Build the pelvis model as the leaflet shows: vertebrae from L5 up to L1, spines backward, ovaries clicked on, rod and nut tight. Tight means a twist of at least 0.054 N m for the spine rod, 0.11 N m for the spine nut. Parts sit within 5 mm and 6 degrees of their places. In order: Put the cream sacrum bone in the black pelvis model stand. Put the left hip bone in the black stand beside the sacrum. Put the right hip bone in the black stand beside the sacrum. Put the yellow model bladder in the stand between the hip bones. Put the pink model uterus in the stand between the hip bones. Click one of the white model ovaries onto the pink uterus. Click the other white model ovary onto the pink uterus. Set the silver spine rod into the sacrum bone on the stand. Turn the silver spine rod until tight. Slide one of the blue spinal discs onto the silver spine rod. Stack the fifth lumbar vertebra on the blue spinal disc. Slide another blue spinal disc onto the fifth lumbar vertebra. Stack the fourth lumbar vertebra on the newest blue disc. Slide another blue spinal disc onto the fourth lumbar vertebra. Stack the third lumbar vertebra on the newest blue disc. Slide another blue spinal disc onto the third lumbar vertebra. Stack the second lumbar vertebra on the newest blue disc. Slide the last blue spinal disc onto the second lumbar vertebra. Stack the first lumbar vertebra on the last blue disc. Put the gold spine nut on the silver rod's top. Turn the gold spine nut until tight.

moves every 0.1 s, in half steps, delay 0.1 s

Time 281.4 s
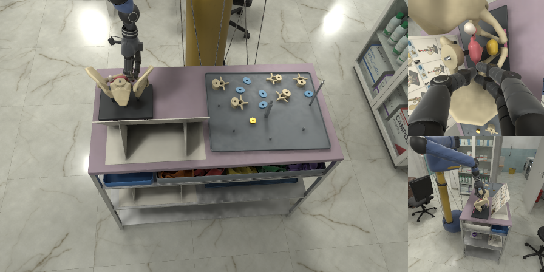C560 R443776480495596471517529594000t500490676i515509678m485506678e383653583

hold
R503500501t500506498i500496499m500495498
R503504501t500510495i500492497m500491496
R503506501t500510495m500490496
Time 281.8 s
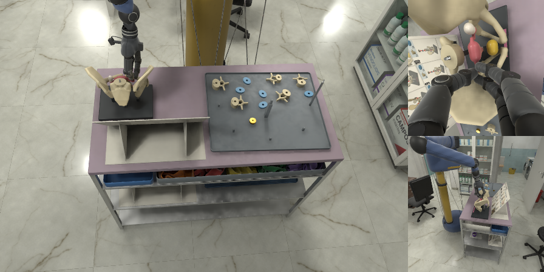C560 R443776480495596471517529594000t500493676i515506677m485505677e383653583

R503506501t500506497i500496498m500493497
R502498499t500502499i500499500m500497499
R501490497i500500501e501506502
R502486499t500502499i500499500
